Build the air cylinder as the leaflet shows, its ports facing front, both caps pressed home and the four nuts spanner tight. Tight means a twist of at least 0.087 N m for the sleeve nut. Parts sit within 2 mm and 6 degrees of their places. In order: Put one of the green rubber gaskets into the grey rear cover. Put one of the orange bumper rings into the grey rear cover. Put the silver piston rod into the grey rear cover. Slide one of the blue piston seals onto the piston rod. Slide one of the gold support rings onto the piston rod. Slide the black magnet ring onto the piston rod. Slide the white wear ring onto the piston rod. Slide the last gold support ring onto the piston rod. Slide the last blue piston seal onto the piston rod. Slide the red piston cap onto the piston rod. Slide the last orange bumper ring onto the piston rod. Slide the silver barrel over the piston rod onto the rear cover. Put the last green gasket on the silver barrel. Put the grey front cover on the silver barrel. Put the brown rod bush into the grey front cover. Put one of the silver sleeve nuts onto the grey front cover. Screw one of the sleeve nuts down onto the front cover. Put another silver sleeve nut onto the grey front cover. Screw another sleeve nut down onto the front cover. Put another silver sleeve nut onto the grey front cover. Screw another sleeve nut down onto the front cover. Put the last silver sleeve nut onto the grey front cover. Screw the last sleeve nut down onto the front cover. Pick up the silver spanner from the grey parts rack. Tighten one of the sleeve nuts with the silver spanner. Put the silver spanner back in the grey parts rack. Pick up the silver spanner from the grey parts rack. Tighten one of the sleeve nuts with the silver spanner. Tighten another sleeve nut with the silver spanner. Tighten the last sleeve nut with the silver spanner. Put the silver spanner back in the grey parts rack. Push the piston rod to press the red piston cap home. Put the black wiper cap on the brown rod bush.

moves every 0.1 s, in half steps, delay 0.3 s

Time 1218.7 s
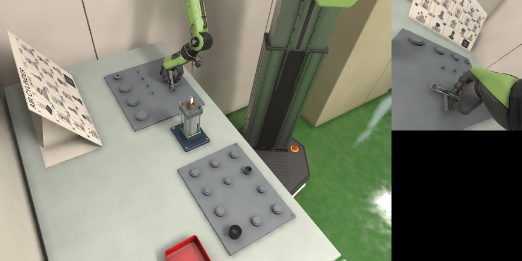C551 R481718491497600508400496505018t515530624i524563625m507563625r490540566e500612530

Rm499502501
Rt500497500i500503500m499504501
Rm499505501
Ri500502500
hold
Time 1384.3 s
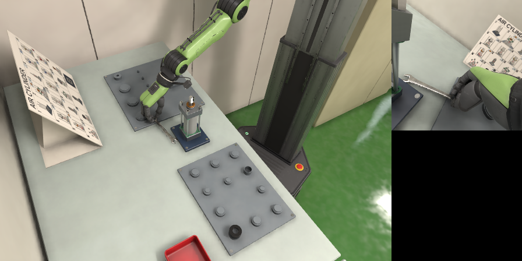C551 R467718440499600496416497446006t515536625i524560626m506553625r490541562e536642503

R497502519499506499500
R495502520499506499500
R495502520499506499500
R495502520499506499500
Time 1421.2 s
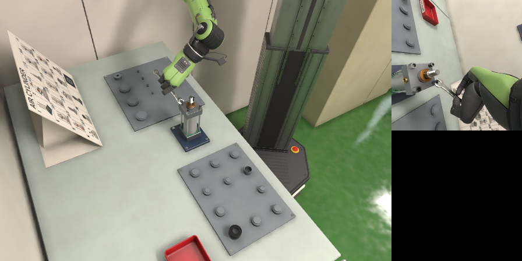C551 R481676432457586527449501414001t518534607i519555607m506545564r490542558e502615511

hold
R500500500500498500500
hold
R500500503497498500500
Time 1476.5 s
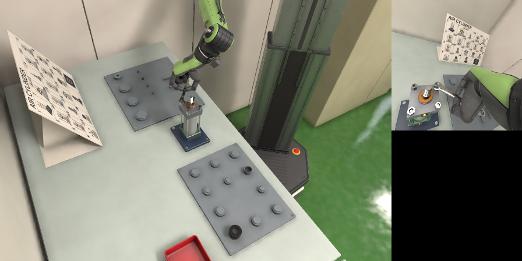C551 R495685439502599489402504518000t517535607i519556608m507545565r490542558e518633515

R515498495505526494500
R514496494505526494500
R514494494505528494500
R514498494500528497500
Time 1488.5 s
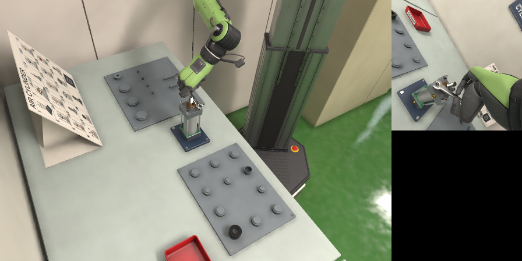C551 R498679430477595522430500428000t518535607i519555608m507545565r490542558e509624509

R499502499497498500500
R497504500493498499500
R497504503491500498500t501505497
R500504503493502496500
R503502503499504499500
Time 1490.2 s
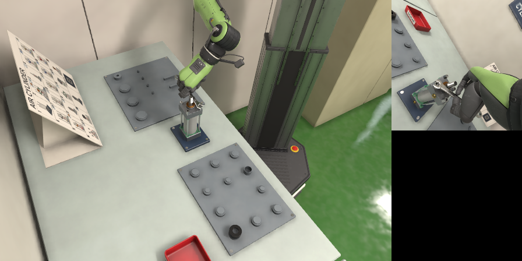C551 R497680430478595521430499428000t518535607i519555608m507545565r490542558e508623510

R501504501497504497500
hold
R501502499503502500500
R499500499504500501500
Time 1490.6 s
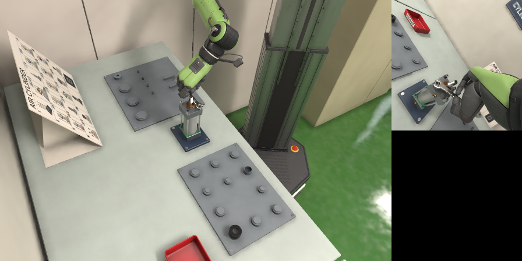C551 R497681431479596517430498429000t519535607i519555608m507545565r490542558e507622511

hold
hold
hold
hold
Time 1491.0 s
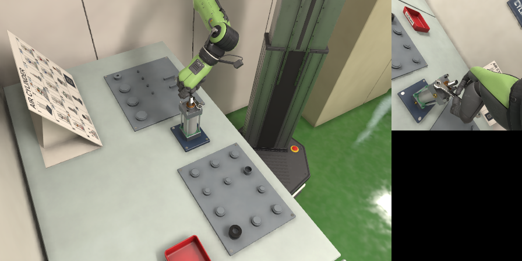C551 R497681431479596519429499429000t519535607i519555608m507545565r490542558e508623511

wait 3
R500500503499502499500
R502502504499504499500
R503502505497508497500
R504500504496512496500
R507500507494518495500
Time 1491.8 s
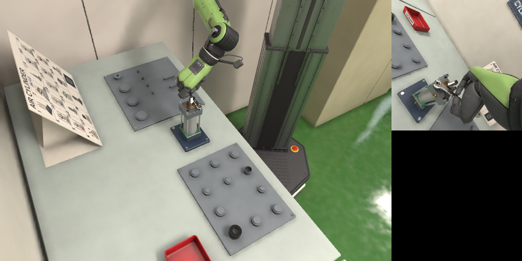C551 R497681431479596519429498430000t519535607i519555608m507545565r490542558e508623511

R509502508494524495500
R510502509494528495500
R512500508494530495500
R512500508493528493500
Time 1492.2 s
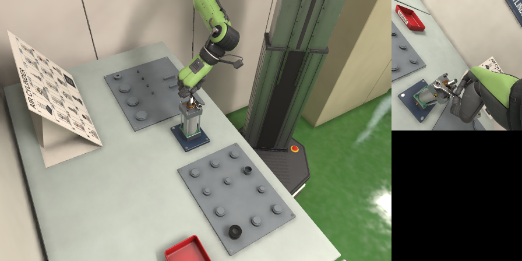C551 R499681432484597517422498438000t519535607i519555608m507545565r490542558e509624511

R512502508493528493500
R512502508493528493500t499504497
R513502506494528495500
R513504506493528493500
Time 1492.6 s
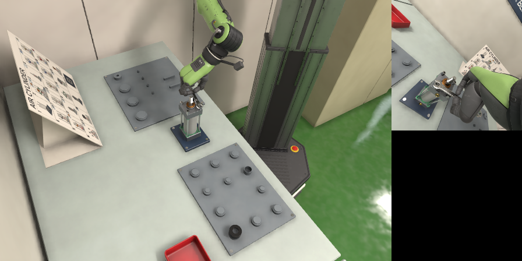C551 R501682434492599515410499456000t519535607i519555608m507545565r490542558e512627510

R513506506491528495500
R513506506488528495500
R514504505488528495500
R514504505491528495500
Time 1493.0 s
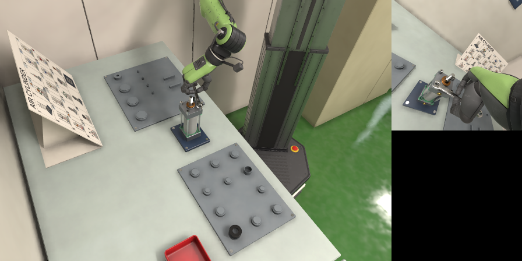C551 R504682435499599510403501475000t518535607i519555608m507545565r490542558e515630509

R516504503491528495500
R516504503491528495500
R514502502493528496500
R516502501496528496500
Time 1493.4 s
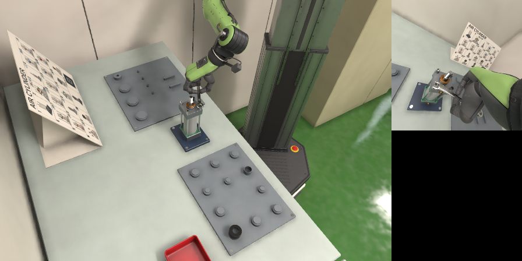C551 R507684435504600503400504495000t518534607i519555608m507545565r490542558e518632509

R517502499498528496500
R515502498498528496500
R515502498498528496500
R515502498496528496500
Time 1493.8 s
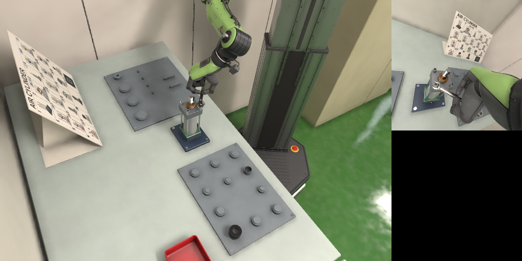C551 R510684435507600497401507515001t518534607i519555607m507545565r490542558e522636506

R517502496491528498500
R514504496487528499500
R514504496486528498500
R515504495484528499500
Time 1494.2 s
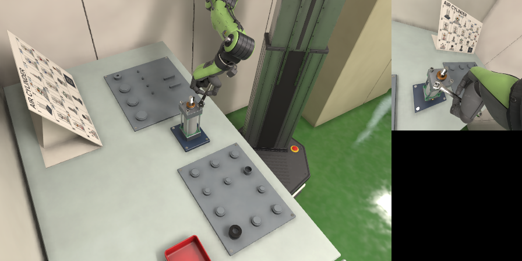C551 R513685434508599493407510535001t518534607i519555607m507545565r490542558e526639502

R514506494484528499500
R514506494486528498500
R514504491487526499500
R514504491487526499500
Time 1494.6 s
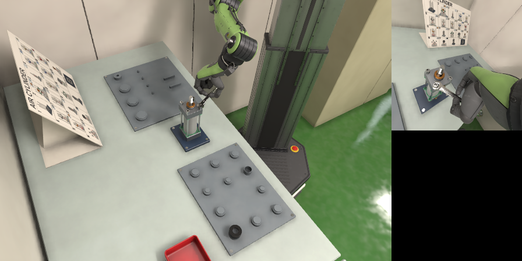C551 R516686433506598481416515552001t518534607i519555607m507545565r490542558e529641502

R512504489487526499500
R510504492492518500500
R504502496496510499500
hold
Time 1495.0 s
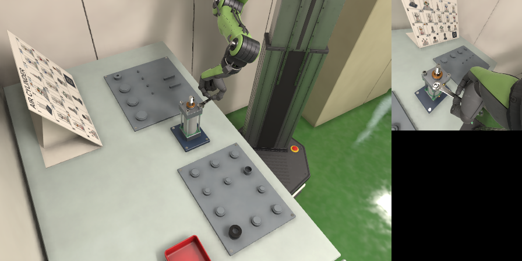C551 R518687431502596471428521566000t518535606i519555607m507545565r490542558e532642501

R501500499
hold
hold
hold
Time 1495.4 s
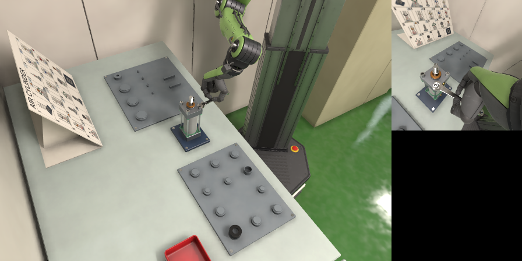C551 R519687430500595468432523570000t517535606i519555607m507545565r490542558e533643500

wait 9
R501500499500502500500
R503500497497504500500
R504500496497508500500
R504500496496510499500
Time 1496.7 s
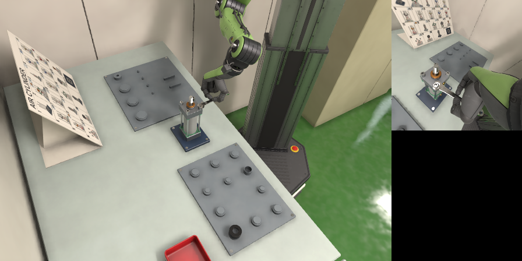C551 R519687430500595468432523570000t518535606i519555607m507545565r490542558e533643500

R505500494494512500500
R505500494494510500500
R504500496496508499500
R503500497497506500500
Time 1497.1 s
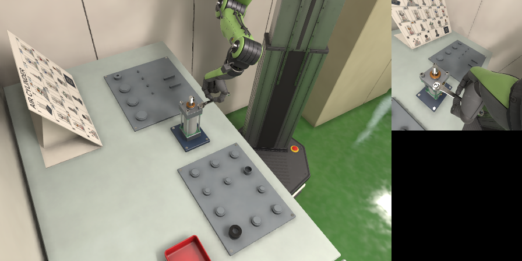C551 R519687429498594466436525573000t517535606i519555607m507545565r490542558e534643500

hold
hold
R501500499
hold
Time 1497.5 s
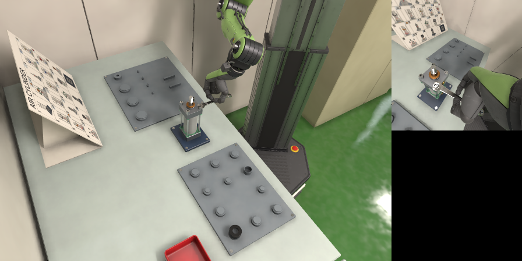C551 R520687429496593463441527576000t517535606i519555607m507545565r490542558e535644499

hold
R501500499
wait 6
R500500500501496501500
R497498503503492500500
R496498504506488500500
R496498504506488500500
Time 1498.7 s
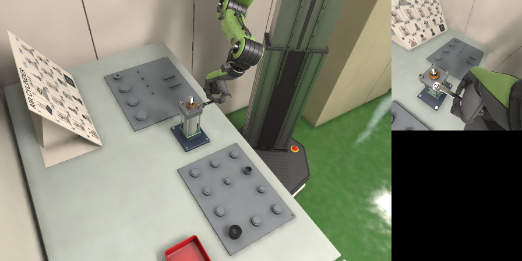C551 R520687428496593463441528576000t517535606i519555607m507545565r490542558e535644499

R497498503504492501500
R499498504501496501500
R502500504500498500500
R503500505
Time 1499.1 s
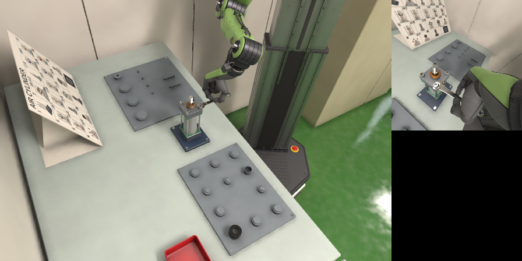C551 R519687429499594466435525572000t518535606i519555607m507545565r490542558e534643500

R506500505
R505500507501500499500
R506500505
R506500505
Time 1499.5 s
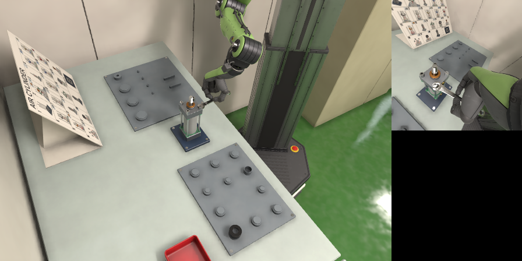C551 R519687430499594466434525571000t518535606i519555607m507545565r490542558e534643501

R506500505
R505500507
hold
hold
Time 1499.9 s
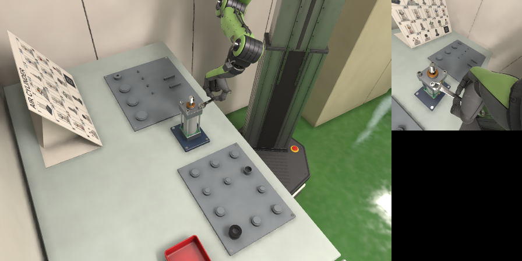C551 R521687431500594467434525571000t518535606i519555607m507545565r490542558e534643502

hold
Rt502504498
hold
R501500499
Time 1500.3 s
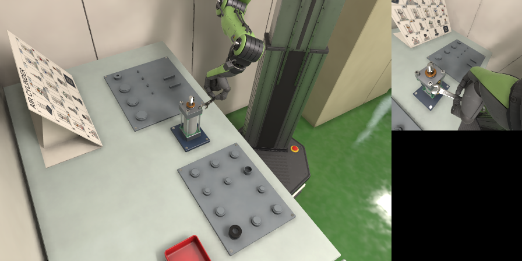C551 R521687432500594467434525571000t517535606i519554607m507545565r490542558e534643503

hold
hold
R501500499500500500500
hold
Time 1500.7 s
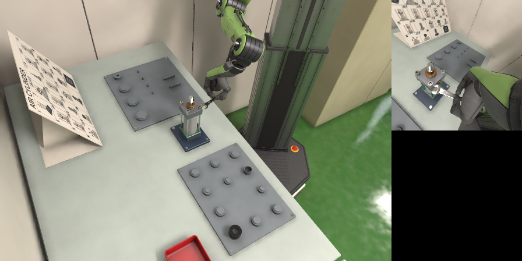C551 R521687432500594467434525571000t518535606i519554607m507545565r490542558e534643503

hold
hold
hold
hold
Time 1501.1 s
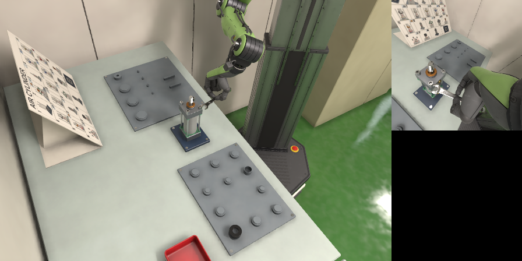C551 R521687432500594467434525571000t518535606i519554607m507545565r490542558e534643503

hold
R502498504500498500500
R502494507499494501500
R498490509500488503500
R492488509503482503500
R490488508504476504500
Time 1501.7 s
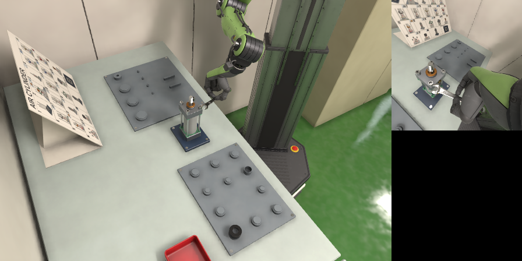C551 R521687432500594467434525570000t518535606i519554607m507545565r490542558e534643504

R489490506504474504500
R488488505504474504500
R489488506506476505500
R489488506506476505500
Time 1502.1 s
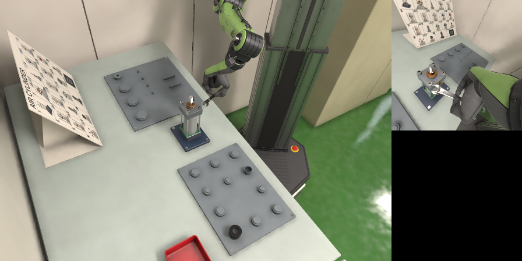C551 R520685434503595469424523561000t518535606i519554607m507545565r490542558e531640507

R489488506506476505500
R489488506506474505500
R489486506506474505500
R487484502507474507500
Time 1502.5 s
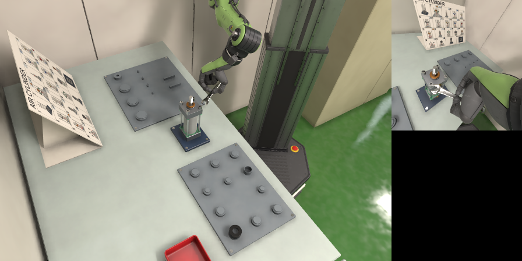C551 R518682435505596473413518547000t518535606i519554607m507545565r490542558e526637510

R482484500509474508500
R480484495508474510500
R481484497506472508500
R483484498506472508500
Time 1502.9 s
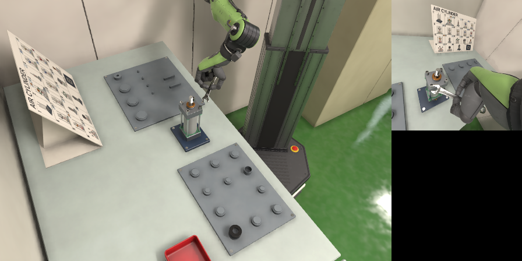C551 R515680437505598479405512530000t518535606i519554607m507545565r490542558e521634512

R483484498508474510500
R484484497508474510500
R484484494508472510500
R483486492509472511500
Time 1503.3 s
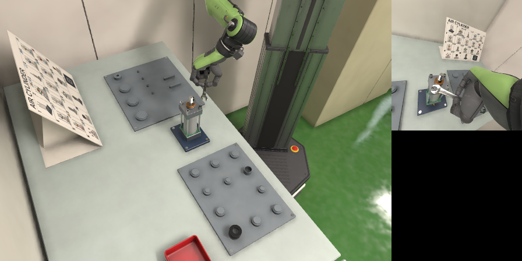C551 R511677436503599485401504511000t518535606i519554607m507545565r490542558e515629513

R482486490509472511500
R481486488509474511500
R479486487508474510500
R479488487509472511500
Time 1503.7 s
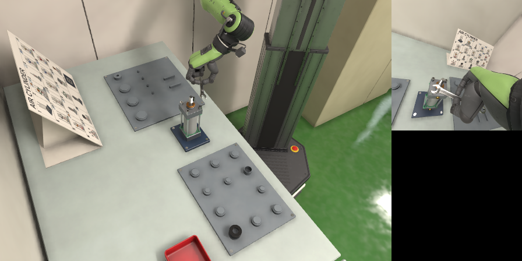C551 R507673435498600491400497491000t518535606i519554607m507545565r490542558e510624513

R481486485509472511500
R484486485509472511500
R484486485509472511500
R484488485508474510500
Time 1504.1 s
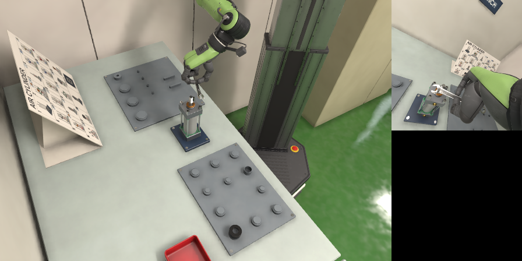C551 R502671433492600497405491471000t518535606i519554607m507545565r490542558e505619512

R483492482508474510500
R483494482508472510500
R483496482508472510500
R486496482508474510500
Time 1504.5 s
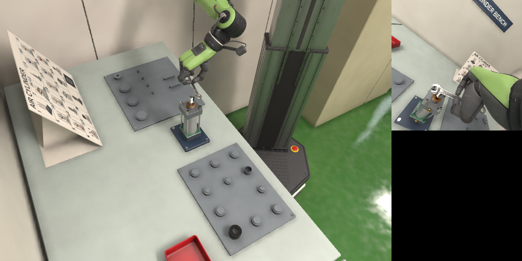C551 R498668430484599501413486453000t518535606i519554607m507545565r490542558e501614510

R486494482509474511500
R485492481508474512500
R485494481508474512500
R486498482508474510500
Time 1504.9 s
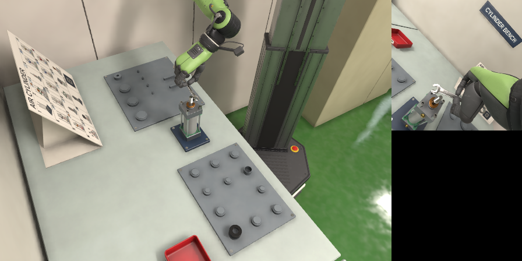C551 R495668427478597503423484438000t518535606i519554607m507545565r490542558e498611510

R488502484508474510500
R489502485506474508500
R492502485506476508500
R491504486506476508500
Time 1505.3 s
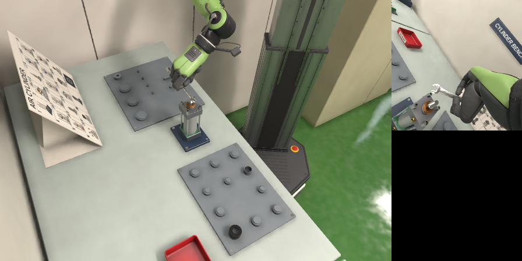C551 R491667422468595504440483422000t518535606i519554607m507545565r490542558e495606508

R491504486506474508500
R491502486508474510500
R491502486508476510500
R494502486506476508500
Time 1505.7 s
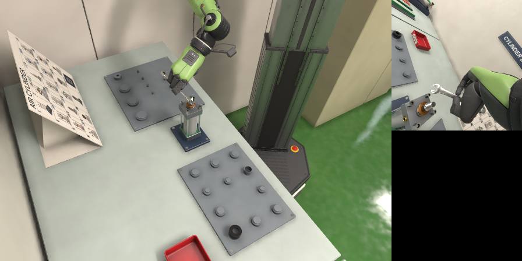C551 R489667420463593502454484413000t518535606i519554607m507545565r490542558e494604507

R497504489505476507500
R499506489505476507500
R500508492505478507500
R500506492503478505500
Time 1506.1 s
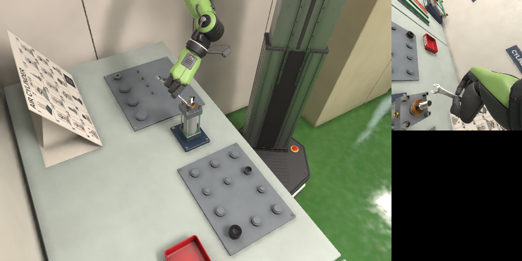C551 R487668417457590500472486405000t518535606i519554607m507545565r490542558e492601506

R500506492503476505500
R500506492505476507500
R498506493505478507500
R500502494503482505500
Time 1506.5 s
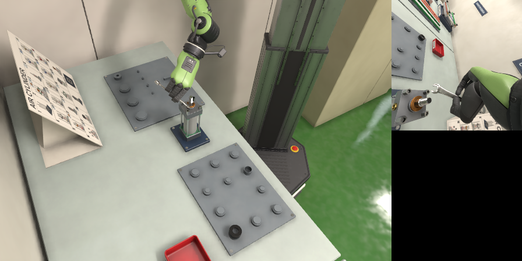C551 R486669415453588495489488401000t518535606i519554607m507545565r490542558e492600506

R501502496502486504500
hold
R501500499
hold
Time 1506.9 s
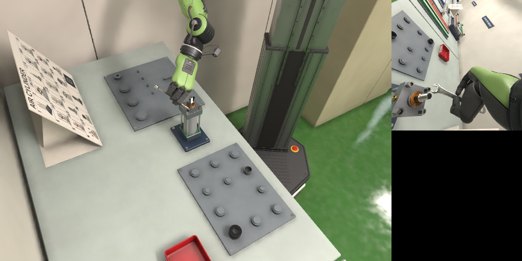C551 R486670413450586489506491401000t518535606i519554607m507545565r490542558e491598506

hold
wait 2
R501502501502504504500
R503506503503508508500
R504508501505508510500
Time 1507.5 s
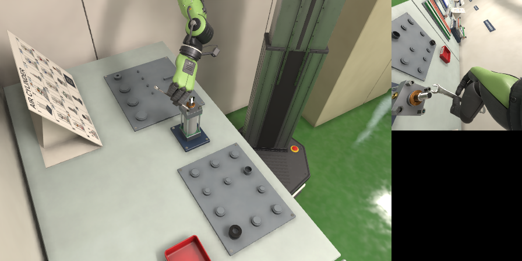C551 R486670412449585488508491401000t518535606i519554607m507545565r490542558e491598506

R504506501506508508500
R503506500
R501504499
R501504499
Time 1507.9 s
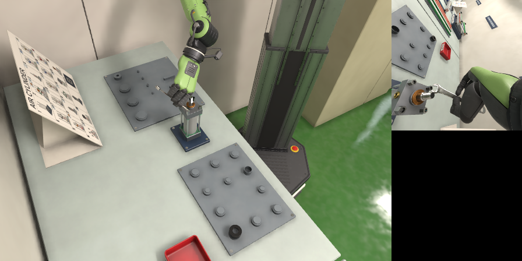C551 R486672413444583494503495400000t518535606i519554607m507545565r490542558e496607508

hold
R503500497501500501500
Rt500505498
R503500497501500501500
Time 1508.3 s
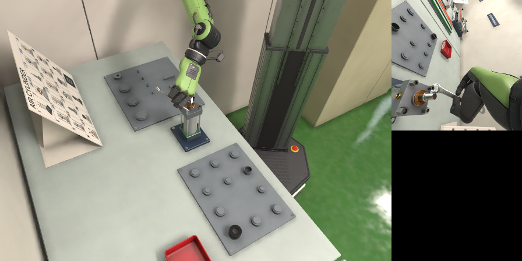C551 R487673413444582495502495400000t518535606i519554607m507545565r490542558e497610508

R503500497503500503500
R503500497503500503500
R503500497504500504500
R503500497504500504500
